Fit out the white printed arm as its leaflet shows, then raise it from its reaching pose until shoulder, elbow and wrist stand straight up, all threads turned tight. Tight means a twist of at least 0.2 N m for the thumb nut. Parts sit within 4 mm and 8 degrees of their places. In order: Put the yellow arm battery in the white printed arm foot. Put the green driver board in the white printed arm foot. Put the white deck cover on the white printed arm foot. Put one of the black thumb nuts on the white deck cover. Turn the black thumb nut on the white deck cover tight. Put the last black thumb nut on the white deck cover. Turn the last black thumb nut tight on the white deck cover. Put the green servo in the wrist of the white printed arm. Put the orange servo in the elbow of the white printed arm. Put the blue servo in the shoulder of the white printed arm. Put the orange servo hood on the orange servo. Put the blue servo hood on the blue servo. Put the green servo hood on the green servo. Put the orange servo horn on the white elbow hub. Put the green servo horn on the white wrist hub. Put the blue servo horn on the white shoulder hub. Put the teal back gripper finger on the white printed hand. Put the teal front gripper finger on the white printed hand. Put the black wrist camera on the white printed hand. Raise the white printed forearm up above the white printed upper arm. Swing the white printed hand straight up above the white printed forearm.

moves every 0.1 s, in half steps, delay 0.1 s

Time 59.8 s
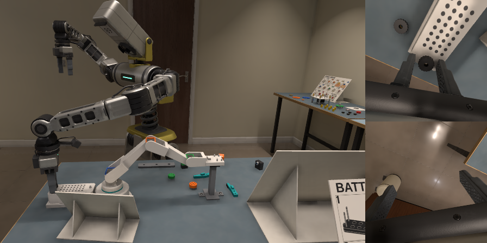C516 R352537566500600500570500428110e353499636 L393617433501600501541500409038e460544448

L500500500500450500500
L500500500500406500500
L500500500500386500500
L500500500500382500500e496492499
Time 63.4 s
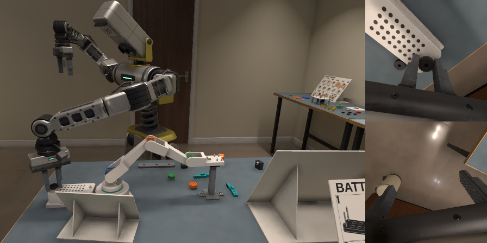C516 R352537566500600500570500428110e353499636 L393617433501600500415501447025e460541448

L500500498500618500500
L498500498502618500500
L498500498502620500500e500496502
L498500498500620502500
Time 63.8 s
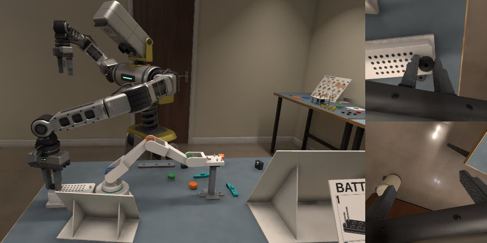C516 R352537566500600500570500428110e353499636 L393617433501600500405501532024e460542448

L498500498500618502500
L498500498500618502500
L498500498502620502500
L498498500502620502500
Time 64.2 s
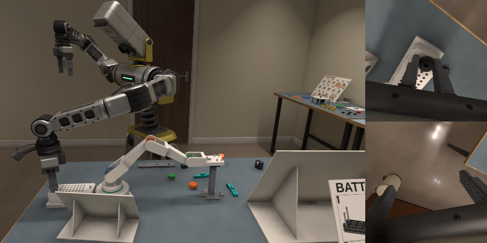C516 R352537566500600500570500428110e353500636 L393617433501600500465501594024e460542448

L498498500500618502500
L498498500500618502500
L498498500502620502500
L498498500502620502500
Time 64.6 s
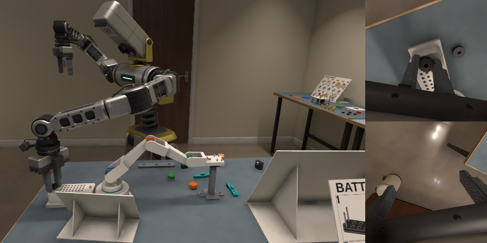C516 R352537566500600500570500428110e353499636 L393617433500600500550500586024e460543448

L498498500502620500500e496496500
L498498500502618500500
L498498498502618500500
L498498498502620500500
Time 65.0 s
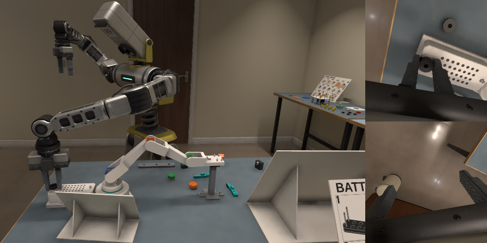C516 R352537566500600500570500428110e353500636 L393617433501600501599499516024e460543448

L498498498502620502500
L498498498500614502500
L500500500500480500500
hold
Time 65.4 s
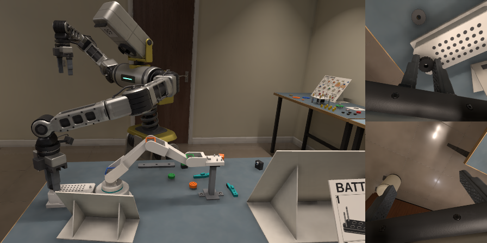C516 R352537566500600500570500428110e353500636 L393617433501600501583500443024e461544448

hold
hold
hold
L500500500500510498500
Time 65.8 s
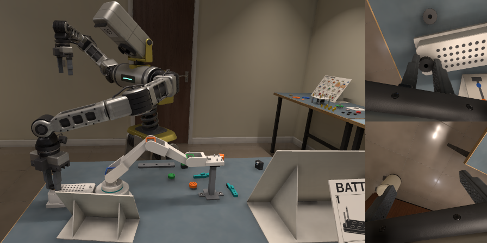C516 R352537566500600500570500428110e353500636 L393617433500600501595500469024e461544448

L500500500500522500500
L500500500500528500500
L500500500500526500500
L500500500500520500500
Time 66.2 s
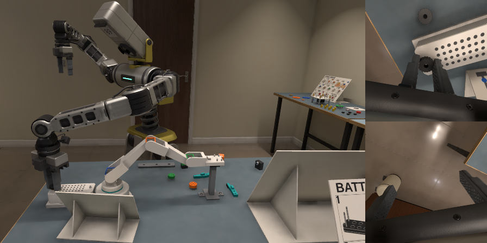C516 R352537566500600500570500428110e353500636 L393617433501600501590500456024e461544448

L500500500500516500500
L500500500500512500500
L500500500500510500500
L500500500500510500500
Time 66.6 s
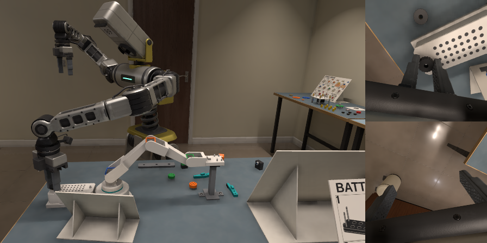C516 R352537566500600500570500428110e353500636 L393617433501600501585500448024e461544448

L500500500500512500500
L500500500500512500500
L500500500500512500500
L500500500500512500500
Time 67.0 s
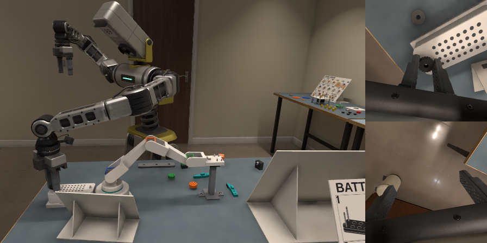C516 R352537566500600500570500428110e353500636 L393617433501600501582500442024e461544448

L500500500500498500500
hold
hold
hold
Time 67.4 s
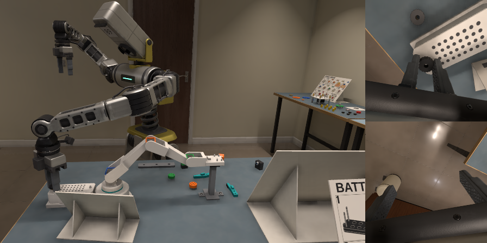C516 R352537566500600500570500428110e353500636 L393617433501600501581500441024e461544448

hold
L500500500500498500515
L500500500500498500514
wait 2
L500490500
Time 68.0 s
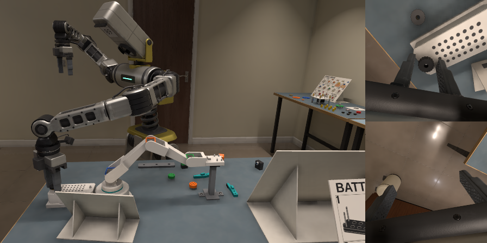C516 R352537566500600500570500428110e353500636 L393617433501600501582500442038e461544448

L500468500
L498440500498500502500
L498416498497500506500
L496402497492500515500
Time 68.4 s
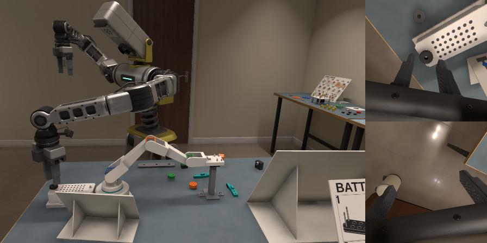C516 R352537566500600500570500428110e353500636 L393608433500600500582501442038e462541448

L493396495485500528500
L489396493479500539500
L489404493477498541500
L491420495480500535500
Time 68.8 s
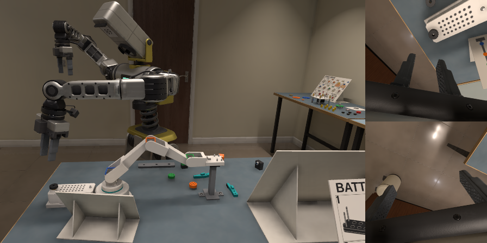C516 R352537566500600500570500428110e353500636 L392586432477597488580512441038e474532445

L494440497485500526500
L496462497492500517500
L498484498497500508500
hold
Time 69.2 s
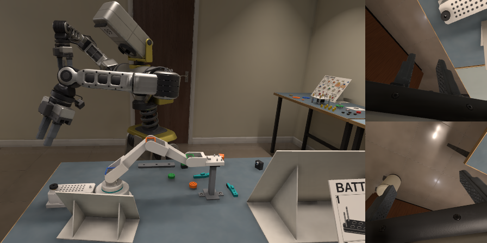C516 R352537566500600500570500428110e353500636 L390574431460590480577521440038e484530445

hold
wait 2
B500500501
B500500508
B500500518
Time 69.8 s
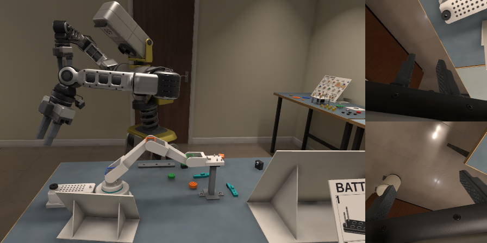C516 R352537566500600500570500428110e353500636 L391575431460589479578521440038e484530445

B500500528
L502500498 B500500538
R500500498 B500500547
B500500555
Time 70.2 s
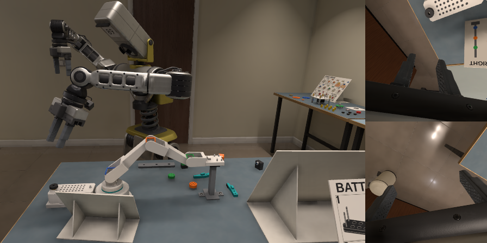C516 R353537556500600500576500435110e348500628 L404575426463589476583521448038e494530448

L502500500 B500500562
B500500569
R502500500 L502500500 B500500574
B500500577
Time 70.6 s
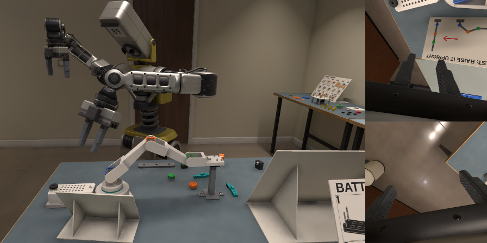C516 R357537537500600500587500451110e339500608 L433575419468589469591521465038e515530457

B500500579
R500500500 B500500580
B500500580
B500500578
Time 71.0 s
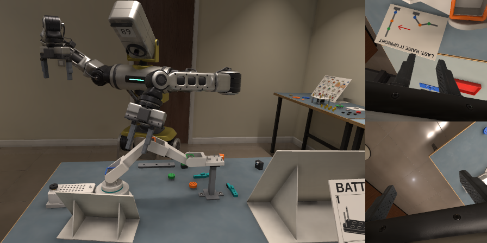C516 R367538515500600500596500473110e333499580 L469575418476589462597521488038e539530475

B500500575
B500500570
B500500564
B500500557
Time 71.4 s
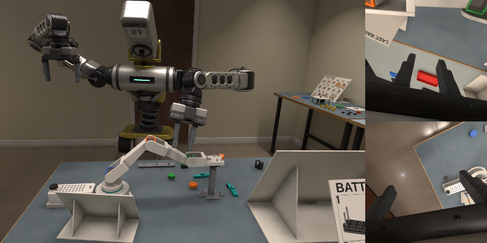C516 R381537497500600500600500495110e333499552 L501575425485589458597521509038e558530497

B500500549
B500500539
R498500500 L498500498 B500500530
B500500520
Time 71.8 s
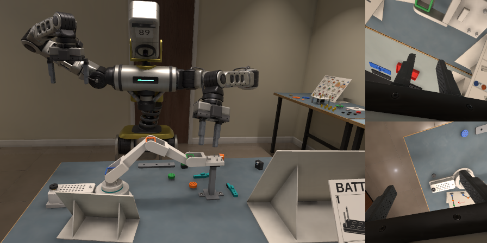C516 R391537488500600500600500509110e337499534 L520575433491589456595521523038e567530514

R498500500 B500500510
L498500500
R498500502
hold
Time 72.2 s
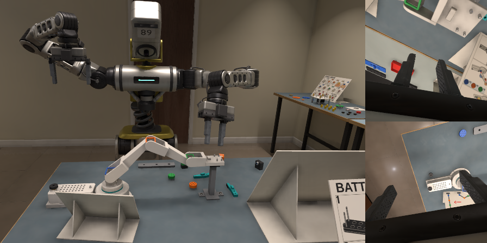C516 R393537486500600500599500512110e338500530 L524575435492589456594521525038e569530518

R500500500
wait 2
R491526495493504491500
R484556488486508482460
R475582481482512472460
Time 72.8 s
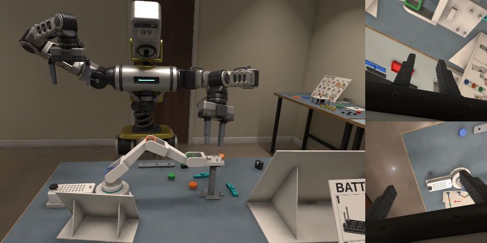C516 R393539486502600498599498511110e336503531 L524575435492589456594521525038e569530518

R475594477482514468460
R481596476482514468500
R487592475484512472500
R491596475489510473500e519678524
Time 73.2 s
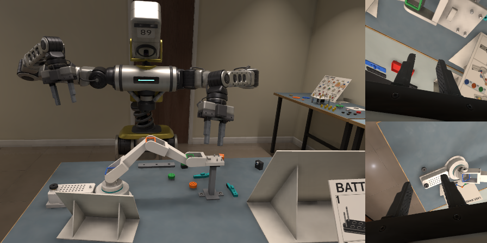C516 R388558482523596483597477503049e326536535 L523575435492589456595521525038e569530518

R496604470493508477500e530652532
R505610463500504482500
R517608456507500493500
R523592455510496503500e495476472
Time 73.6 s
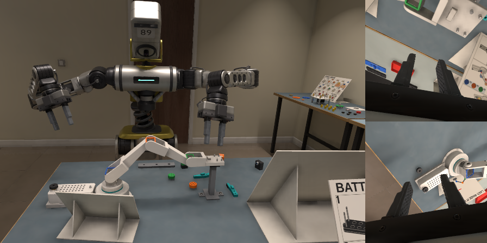C516 R387581475539589476592460499049e331567540 L523575435492589456595521525038e569530518

R521570461509494511500e501476447
R518556466510492515500e514502438
R516552466510492519500e532530432
R519560455511488527500e556550416
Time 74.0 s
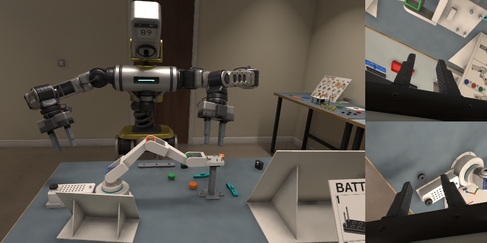C516 R392598466534593485594465500049e332565531 L524575435492589456595521525038e569530518

R521568443513482537500
R521568441511482539500e573532406
R515564446509482537500e561508420
R505554463503488528500e538498451
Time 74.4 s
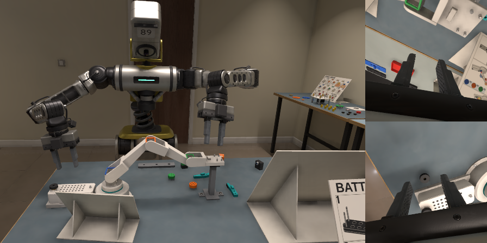C516 R396612455513599497599488509049e346574512 L524575435492589456595521525038e569530518

R498542482
R496528497
R498512500500500500500
hold
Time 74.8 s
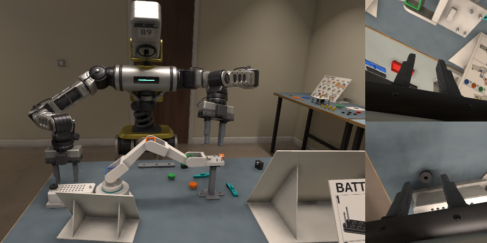C516 R397621450500600500599500515049e351575505 L523575435492589456595521525038e569529518

hold
R500516500
R498532498
R500536498
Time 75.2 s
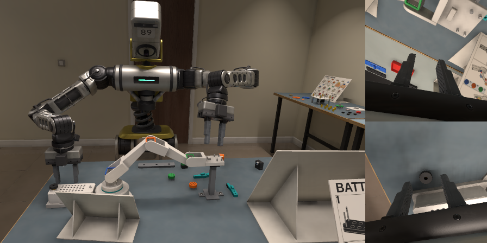C516 R397622450500600500599500515049e351575505 L524575435492589456595521525038e569529518

R500530500
R500518502
R500508500
hold
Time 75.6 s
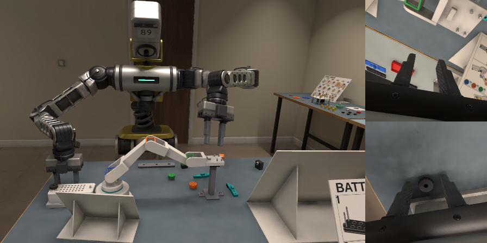C516 R397629450500600500599500515049e352577506 L524575435492589456595521525038e569530518

hold
R500500500500500500460
R500500500500500500460
R500500500500500500460
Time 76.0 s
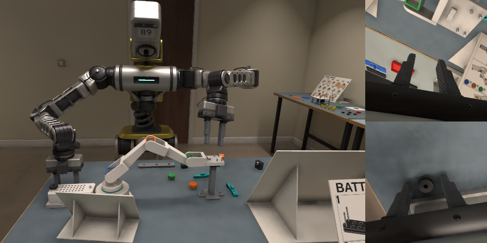C516 R397629450500600500599500515049e352577506 L524575435492589456595521525038e569530518

R500500500500500500475
hold
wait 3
R500470500
R506438497
